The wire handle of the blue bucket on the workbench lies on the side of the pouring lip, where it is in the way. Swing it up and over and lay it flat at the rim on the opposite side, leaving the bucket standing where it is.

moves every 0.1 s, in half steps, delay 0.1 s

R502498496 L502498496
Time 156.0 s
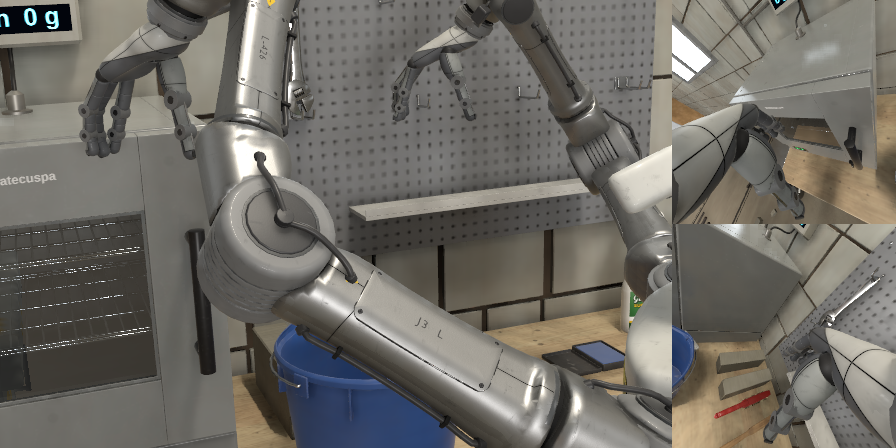C515 R537554625500600500410500544104t509490633i525612635m507613635r489613631e609575623 L443543508500600500590500456104t509510633i525388635m506387635r489387631e481556436

Ri499500500m500498500
Ri497500500m499479498r500489501
Ri494500500m498453484r499455493
Ri493500499m500443458r499437468
Rm501460454r500448443
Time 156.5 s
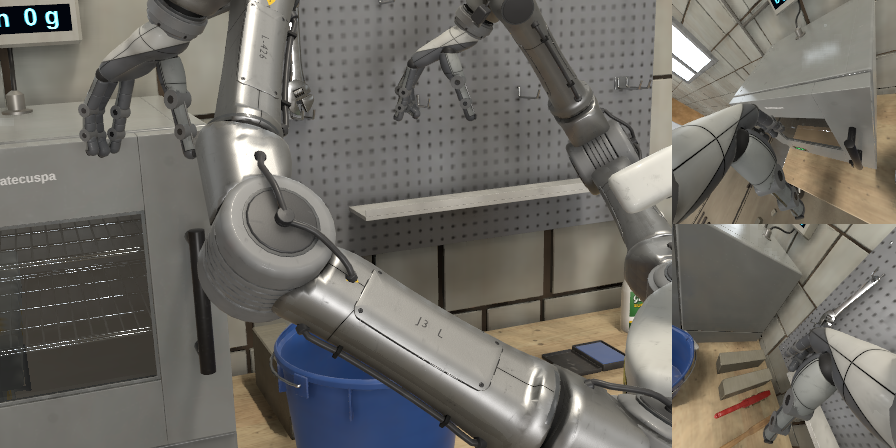C515 R537554625500600500410500544087t509490633i520612635m505575625r488580629e609575623 L443543508500600500590500456104t509510633i525388635m506387635r489387631e482556436

Rm502484469r500477451
Rm501496488r501496478
Rm500499493r501500494
Rm500500495r501501497
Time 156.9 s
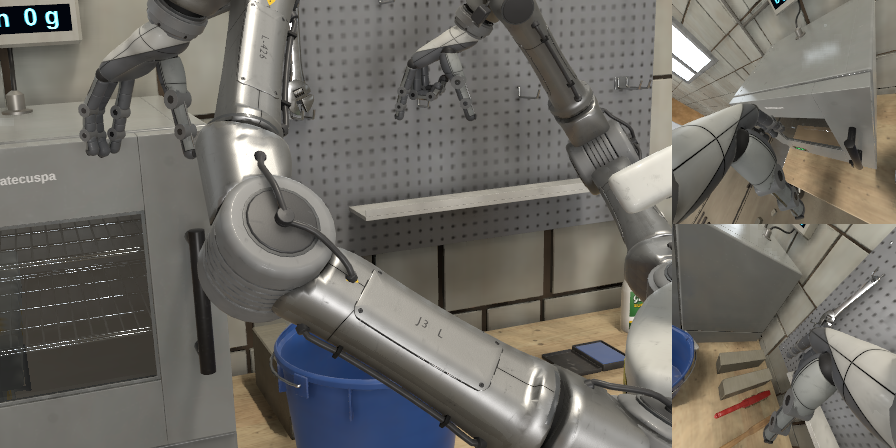C515 R537554625500600500410500544073t509490633i517612634m507547585r488543575e609575623 L443543508500600500590500456104t509510633i525388635m506387635r489387631e482556436

hold
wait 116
L503500495
R502506496e496510500 L503508495e498510504
R502518496e496522500 L502520496e498524504
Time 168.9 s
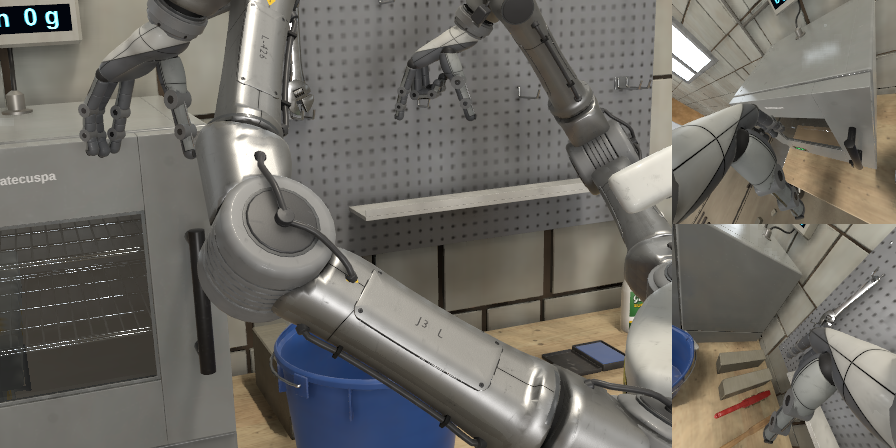C515 R537554625500600500410500544074t509490633i517612634m507547580r489544572e609575623 L443543508500600500590500456104t509510633i525388635m506387635r489387631e481556436

R502532496e496536500 L500534496e500536504
R500544496e497546501 L502544496e498546504
R500554496e501552503 L502554496e496554500
R502552496e501552503 L502552496e496552500
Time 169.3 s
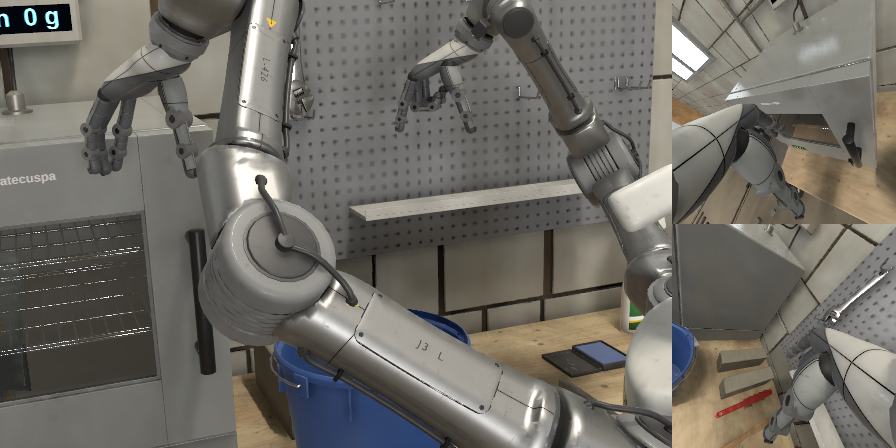C515 R537560625500600500410500544074t509490633i517612634m507547580r489544572e609581623 L443550508500600500590500456104t509510633i525388635m506387635r489387631e481562436

R504544495e497548501 L500546496e497548501
R503538495e494542499 L503538495e500542504
R502538496e494542499 L503540495e500544504
R502540496e494544499 L502542496e500546504
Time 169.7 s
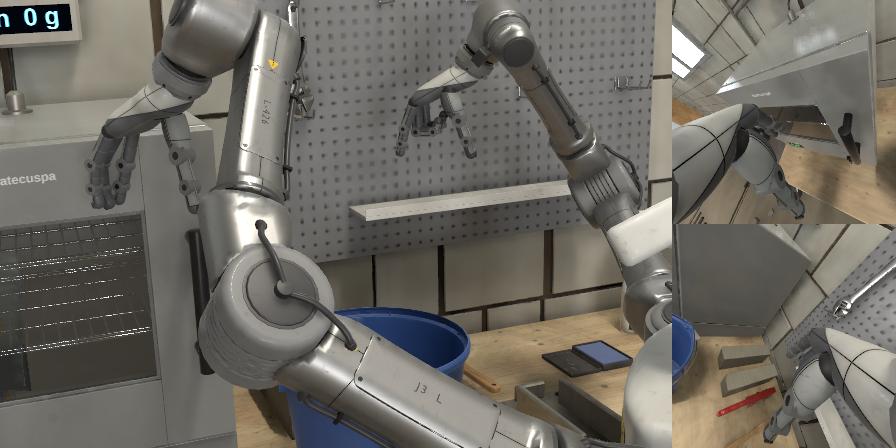C515 R537571625500600500410500544074t509490633i517612634m507547580r489544572e610591624 L443560508500600500590500456104t509510633i525388635m506387635r489387631e481572435

R502542496e496546500 L502544496e500546504
R500544496e496546500 L502544496e498546504
R502542496e496546500 L502542496e498546504
R502538496e496544500 L502540496e500544504
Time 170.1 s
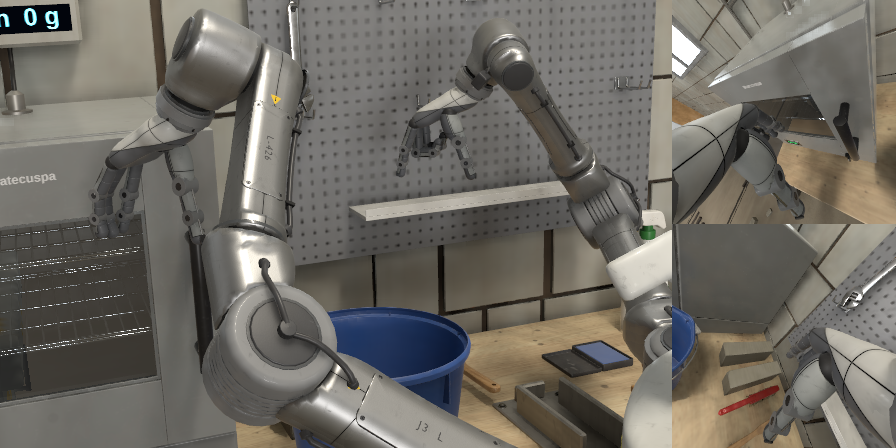C515 R537580625500600500410500544074t509490633i517612634m507547580r489544572e610600624 L443569508500600500590500456104t509510633i525388635m506387635r489387631e481581435

R502538496e494542499 L502540496e500544504
R502540496e496544500 L502542496e500544504
R502540496e496544500 L502542496e500544504
R502534496e489542499 L502534496e503540508
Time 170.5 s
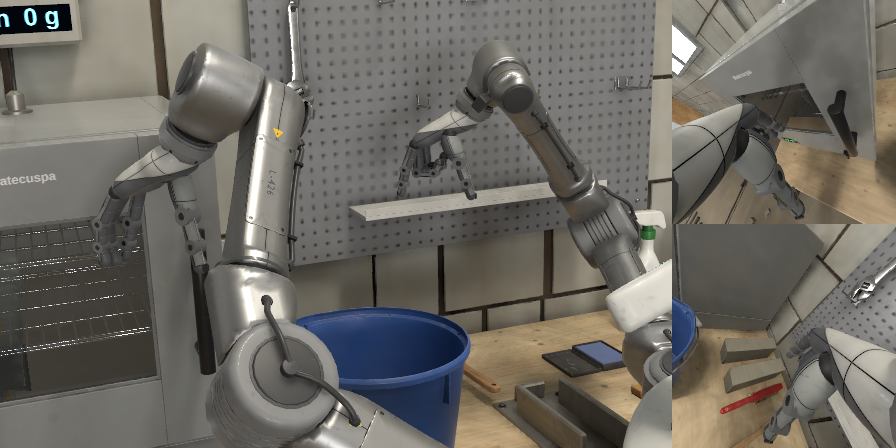C515 R537589625500600500410500544074t509490633i517612634m507547580r489544572e610611624 L443579508500600500590500456104t509510633i525388635m506387635r489387631e481592436

R502522496e486532498 L502522496e506530511
hold
hold
hold
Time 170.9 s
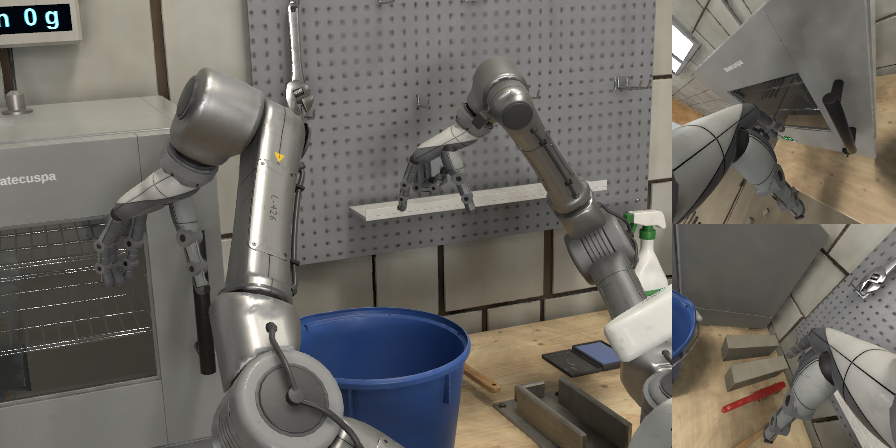C515 R537594625500600500410500544074t509490633i517612634m507547580r489544572e609615623 L442584508500600500590500456104t509510633i525388635m506387635r489387631e482596437

hold
R499500497
hold
L502500496
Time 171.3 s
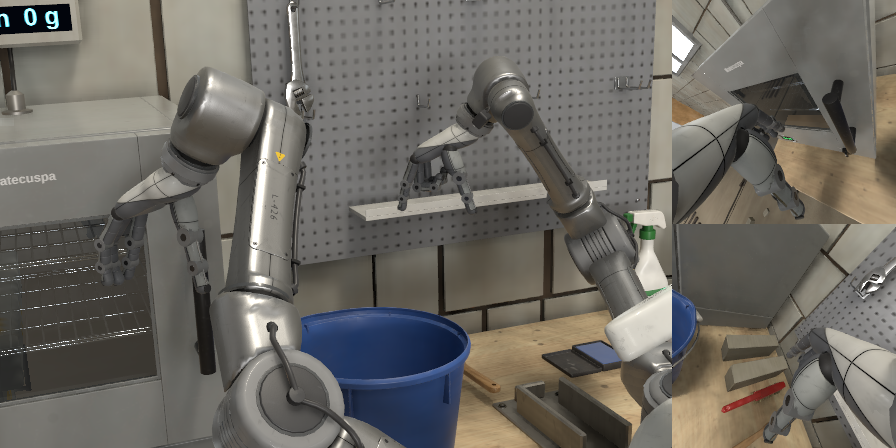C515 R537593625500600500410500544074t509490633i517612634m507547580r489544572e609615623 L443583508500600500590500456104t509510633i525388635m506387635r489387631e482596436

hold
R499500493500498500500
R494502489500494500500e503498499
R489502486500492500500e504494497
R489502486498492499500e504494497
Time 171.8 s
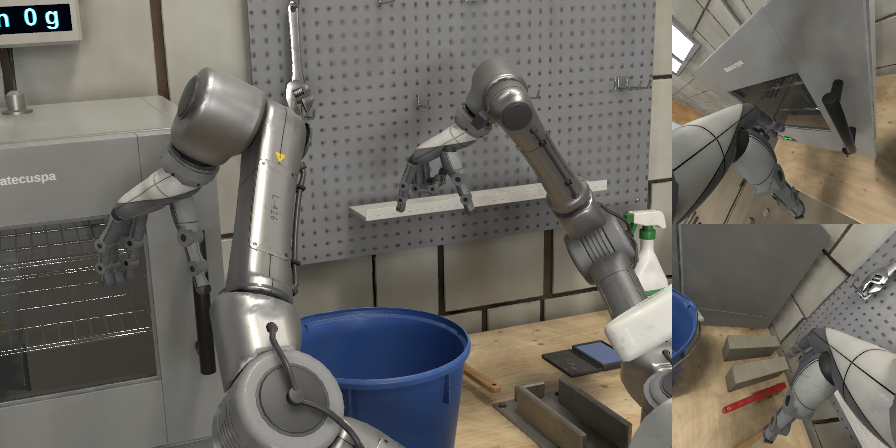C515 R535594624500600500409501541074t509490633i517612634m507547580r489544572e609614623 L443584508500600500590500456104t509510633i525388635m506387635r489387631e481596436

R488502483497492501500e501496498
R484506482497490501500e498496499
R479506479497486501500e496494498
R473508477498484499500e495490496
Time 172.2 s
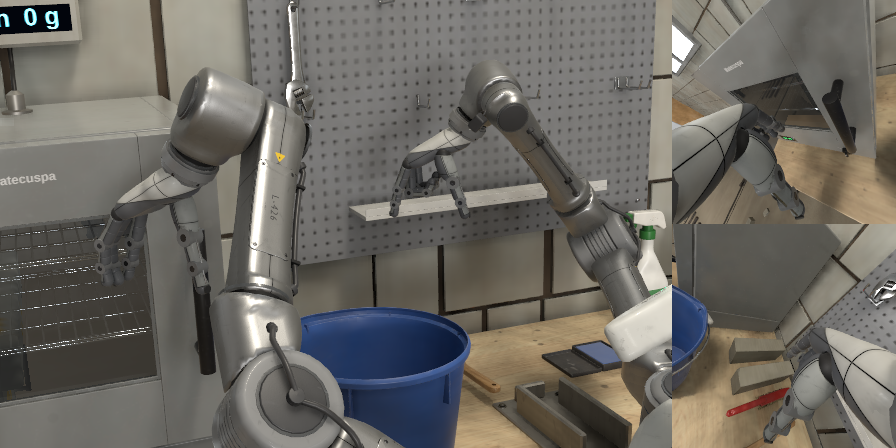C515 R533595621501600498407501536074t509490633i517612634m507547580r489544572e610613623 L443583508500600500590500456104t509510633i525388635m506387635r489387631e481596436

R469508472497482501500e494490495
R466510469496480500500
R462510467496478500500
R457512465496476500500
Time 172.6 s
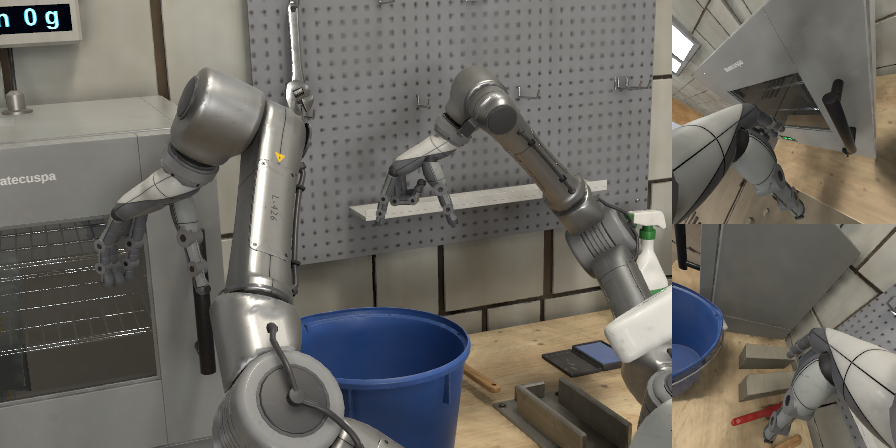C515 R526597616502600496403502524074t509490633i517612634m507547580r489544572e608612622 L443583508500600500590500456104t509510633i525388635m506387635r489387631e482596437

R453514458496474500500
R451514458494472499500
R450514457494470499500
R446516455494468499500
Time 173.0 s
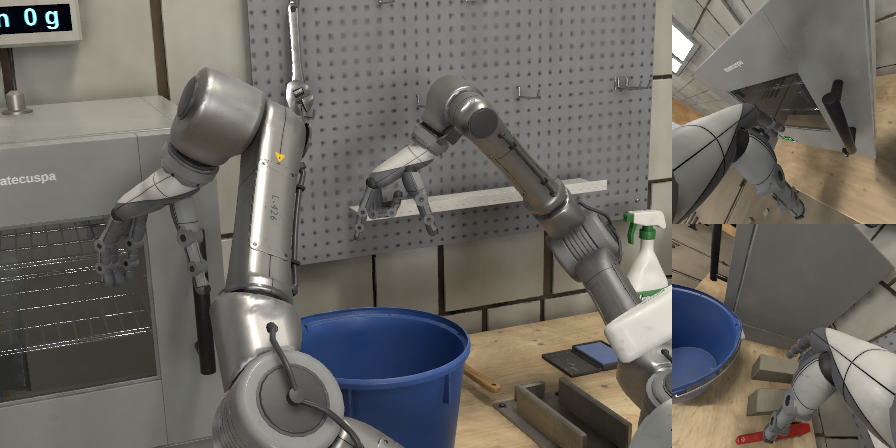C515 R517600609503600494400504506074t509490633i517612634m507547580r489544572e600613622 L443584508500600500590500456104t509510633i525388635m506387635r489387631e482596437

R445520452494468499500
R445520452494468499500
R445518452494468499500
R447516453494468499500
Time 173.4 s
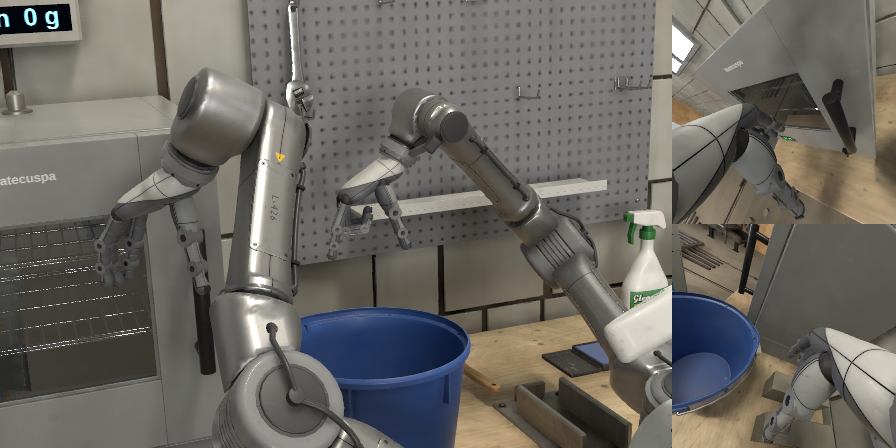C515 R504605599507599490402505480074t509490633i517612634m507547580r489544572e585615619 L443584508500600500590500456104t509510633i525388635m506387635r489387631e482596437

R449516454494470499500e440506481
R451514458496472500500
R452512460496474500500
R456512462496474500500
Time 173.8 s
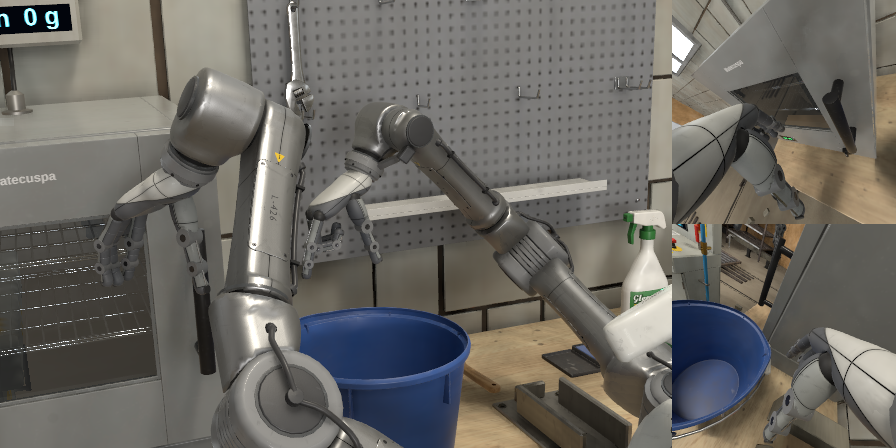C515 R494608591510599488409504460074t509490633i517612634m507547580r489544572e573616615 L443584508500600500590500456104t509510633i525388635m506387635r489387631e482596436

R460512464496476500500
R464512468496480500500
R469510472496482500500
R473508477497484501500
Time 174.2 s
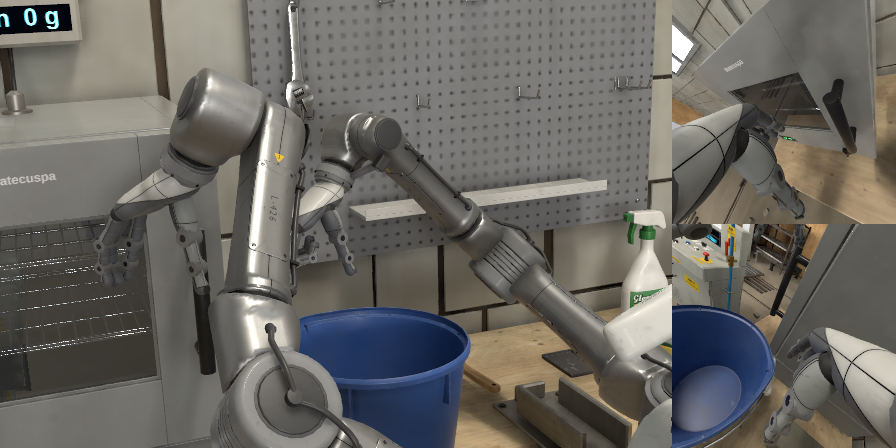C515 R485611584513598486416503445074t509490633i517612634m507547580r489544572e564617610 L442584508500600500590500456104t509510633i525388635m506387635r489387631e482596436

R479506479497486501500
R482506483498490499500
R487504485498492499500
R489502486500492500500
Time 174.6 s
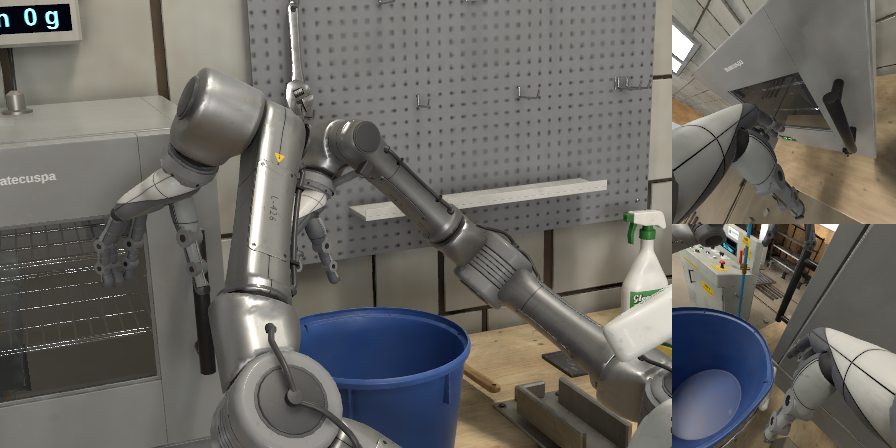C515 R480613580514598486422502438074t509490633i517612634m507547580r489544572e558618607 L443584508500600500590500456104t509510633i525388635m506387635r489387631e482596436

R491502487499492502500
R492502489499494502500
hold
hold
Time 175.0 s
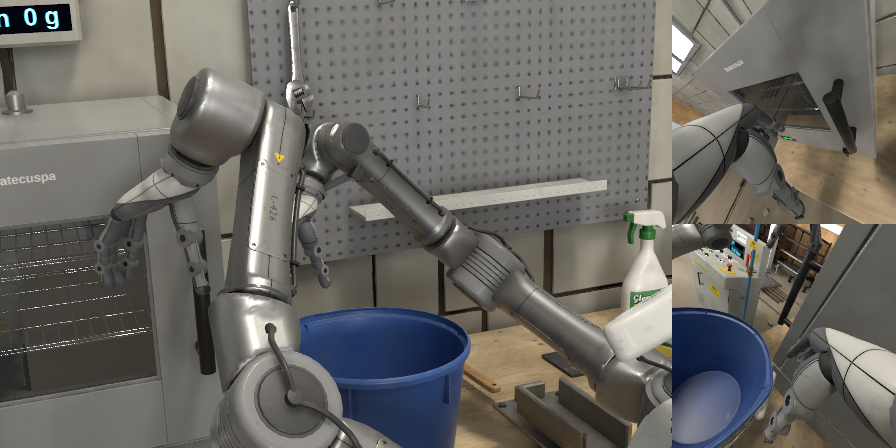C515 R478613578515598486425501434074t509490633i517612634m507547580r489544572e556618605 L443584508500600500590500456104t509510633i525388635m506387635r489387631e482596436

R504498497500500500500
hold
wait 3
R504496497
hold
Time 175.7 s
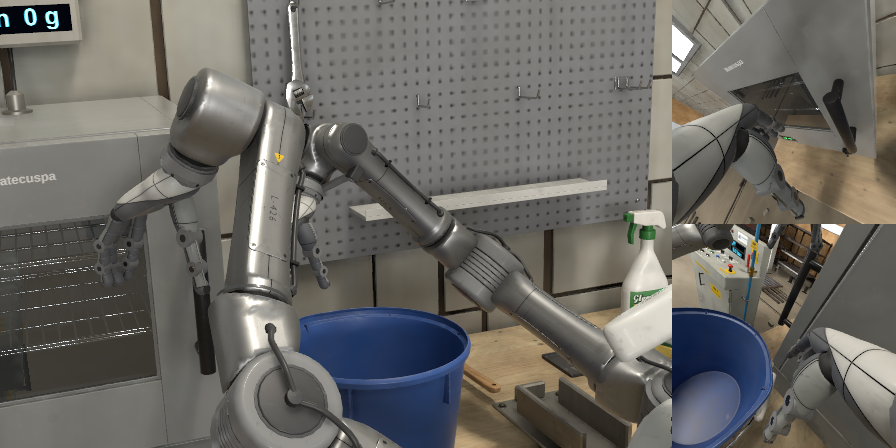C515 R478613578515598486425501434074t509490633i517612634m507547580r489544572e556618605 L443584508500600500590500456104t509510633i525388635m506387635r489387631e482596436

hold
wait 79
R504500497
R504502497
R504504497
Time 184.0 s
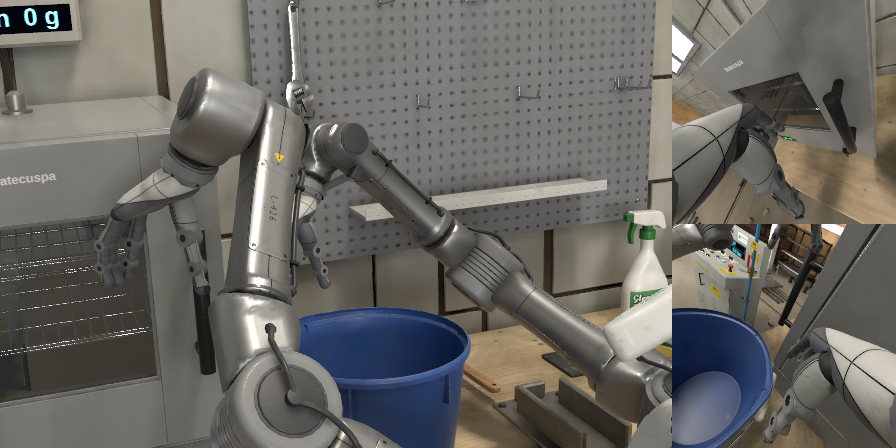C515 R478613578515598486425501434074t509490633i517612634m507547580r489544572e556618605 L443584508500600500590500456104t509510633i525388635m506387635r489387631e482596436

R501506498
R501508498
R504510497
R504510495
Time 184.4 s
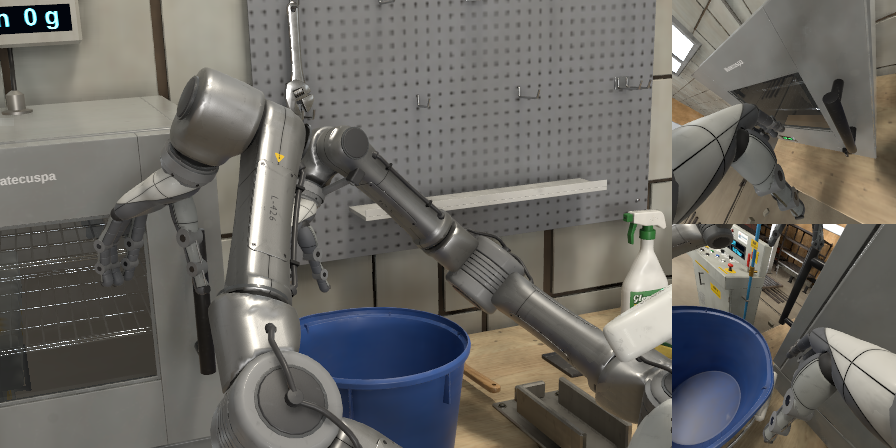C515 R478615578515598486425501434074t509490633i517612634m507547580r489544572e556619606 L443584508500600500590500456104t509510633i525388635m506387635r489387631e482596436

R504510495
R504510497
R505510498500498500500
R504510497
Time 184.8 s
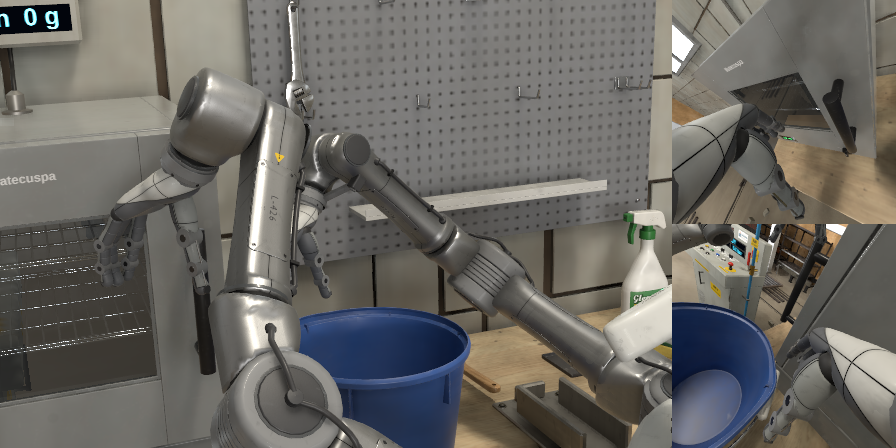C515 R479618578515598486425502433074t509490633i517612634m507547580r489544572e557621607 L443584508500600500590500456104t509510633i525388635m506387635r489387631e482596436

R504510495
R504510495
R504510497
R504510497
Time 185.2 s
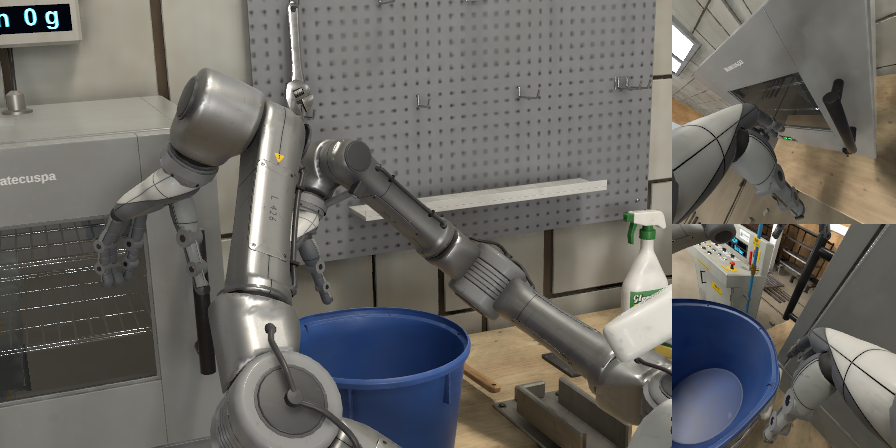C515 R479620577515598486426502433074t509490633i517612634m507547580r489544572e557623608 L443584508500600500590500456104t509510633i525388635m506387635r489387631e482596436

R504510497
R504512497
R504510497e501504503
R504510497e501504503
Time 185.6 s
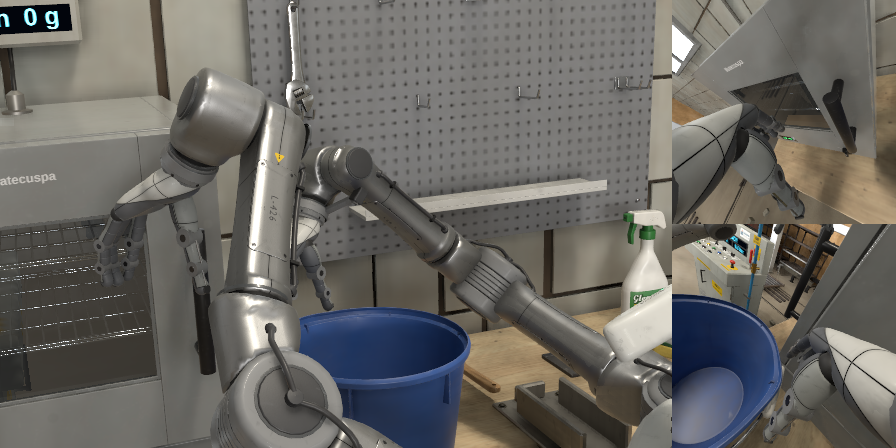C515 R479623577515598486426502433074t509490633i517612634m507547580r489544572e558625610 L443584508500600500590500456104t509510633i525388635m506387635r489387631e482596436

R502510496e499506502
R502512496
R502510496
R504510497
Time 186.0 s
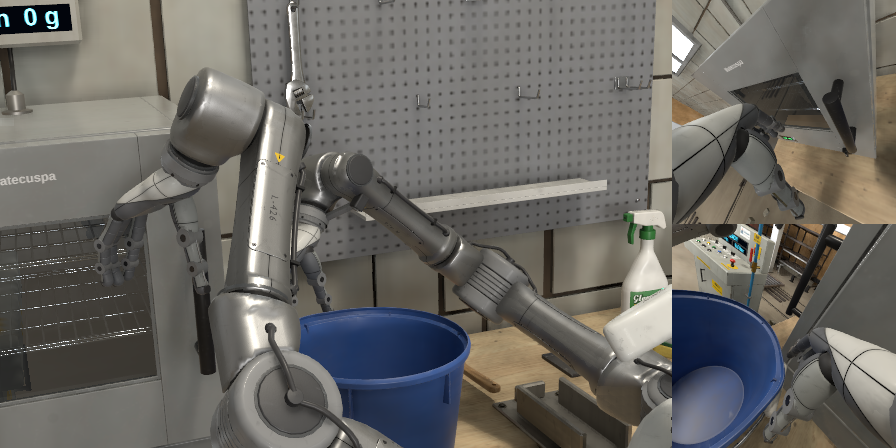C515 R479625577515598486426502433074t509490633i517612634m507547580r489544572e559626610 L443584508500600500590500456104t509510633i525388635m506387635r489387631e481596436

R504512497
R504512497
R502510496500498500500
R502510496
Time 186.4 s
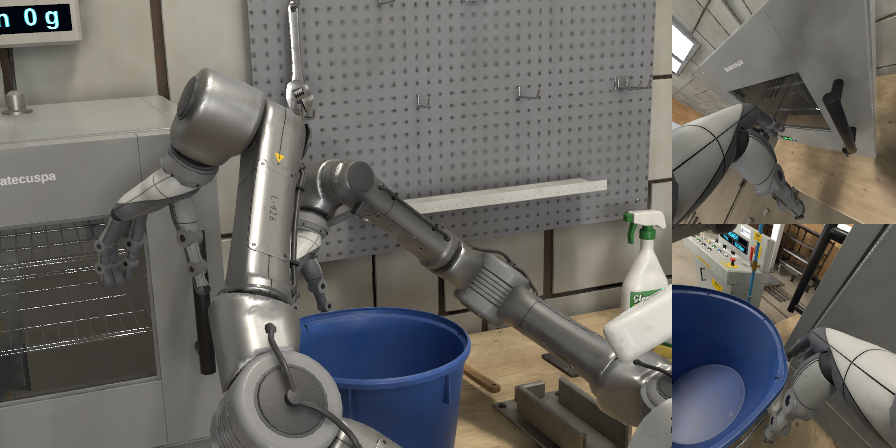C515 R479628576515598486426502433074t509490633i517612634m507547580r489544572e560628612 L443584508500600500590500456104t509510633i525388635m506387635r489387631e481596436

R504510497
R504508497
R504504497
hold
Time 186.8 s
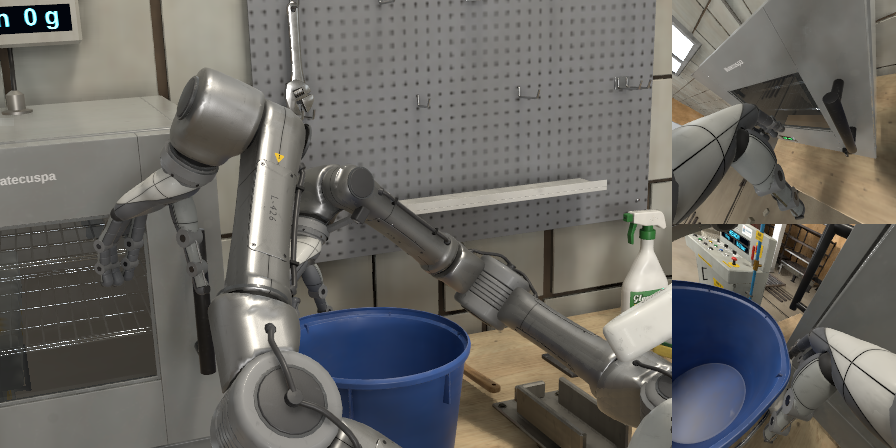C515 R480630576515598486426502432074t509490633i517612634m507547580r489544572e560629612 L443584508500600500590500456104t509510633i525388635m506387635r489387631e481596436

hold
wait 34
Rt500503501i499495502
R500498496t501506501i500490502
Ri500491501
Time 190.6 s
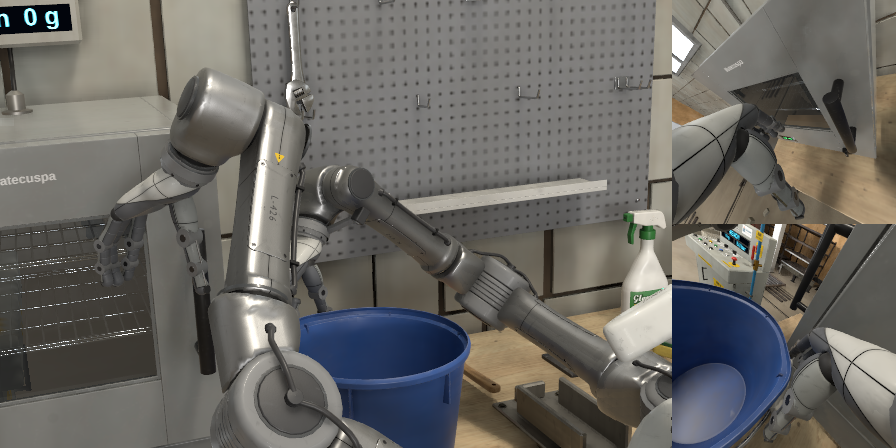C515 R480630576515598486426502432068t509493634i516607636m507547580r489544572e560629612 L443584508500600500590500456104t509510633i525388635m506387635r489387631e481596436

Rt501504500
Rt501503500i500497500
Rt501503500i500495500
Rt500499500
Rt500502500i500498500
Rt500508501i500495501m500500497r500500497
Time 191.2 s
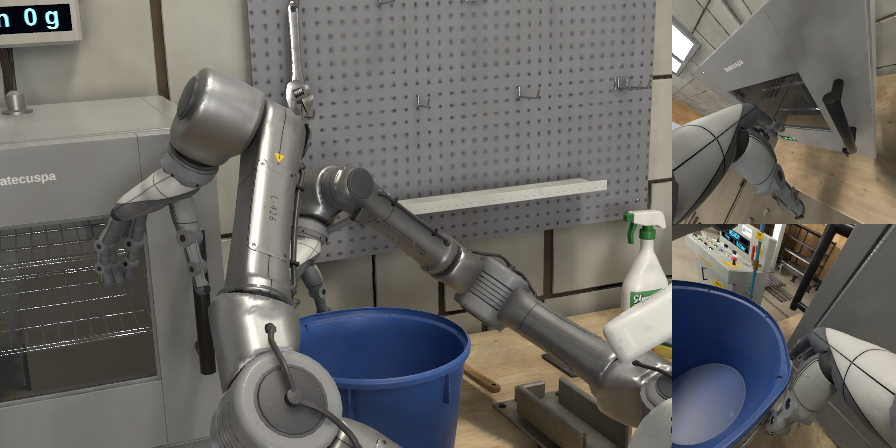C515 R479630576515598486426502432061t510496634i516600635m507547580r489544572e560629612 L442584508500600500590500456104t509510633i525388635m506387635r489387631e481596436

Rt500511501i500493501
Rt500510501i500491501m500500496r500500497
Rt500509501m500500497r500500497
Rt500509501m500500497r500500497
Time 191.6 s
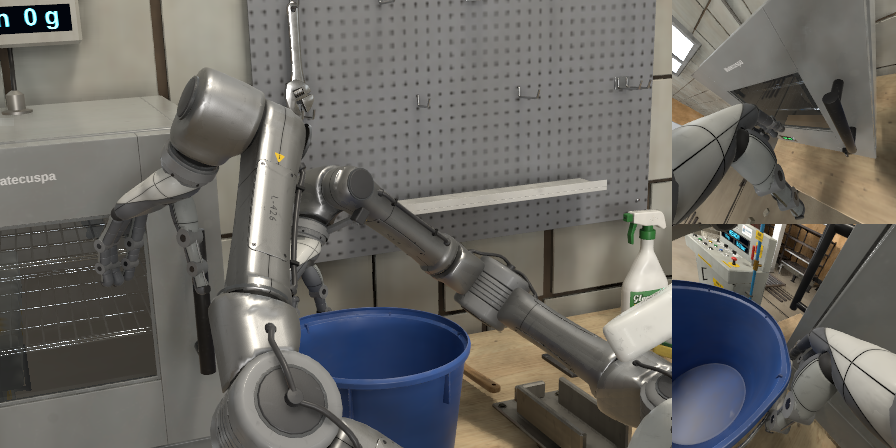C515 R479630576515598486426502432059t510498634i516600636m507547576r489544568e560629612 L443584508500600500590500456104t509510633i525388635m506387635r489387631e481596436

Rt500509501m500500497r500500497
Rt500509501m500500497r500501497
Rt500509501m500500497r500501497
Rt500509501m500500497r500501497
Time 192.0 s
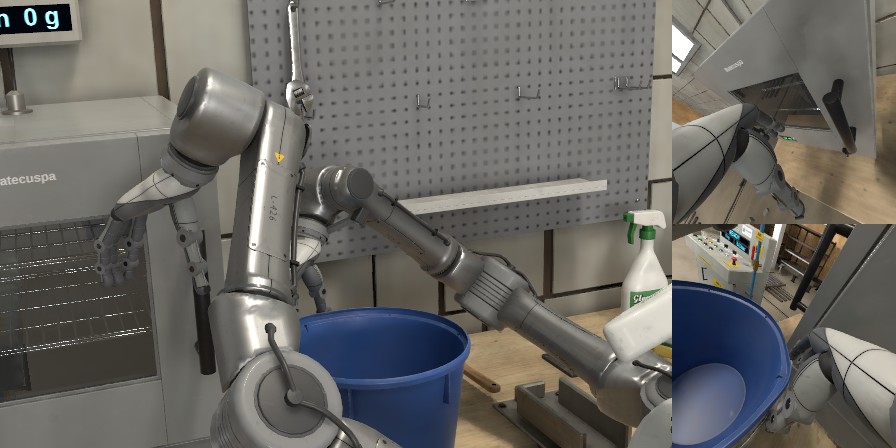C515 R479630576515598486426502432059t510498634i516600636m507547573r489544564e560629612 L443584508500600500590500456104t509510633i525388635m506387635r489387631e481596436

R502496496t500509501m500500497r500501497
R502494496t500509501m500501497
R501490498t500509501r500501498
R503488499t500509501
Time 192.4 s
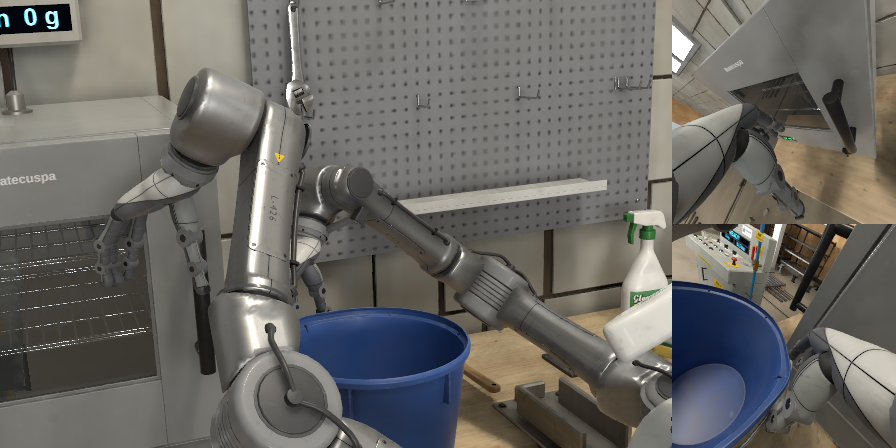C515 R479629576515598486426502432059t510498634i516600636m507548568r489546560e560629612 L443584508500600500590500456104t509510633i525388635m506387635r489387631e481596436

R503486499t499509501
R504486497502500501500t499509501
R504486497t499509501i501491501
R504486497t499509501
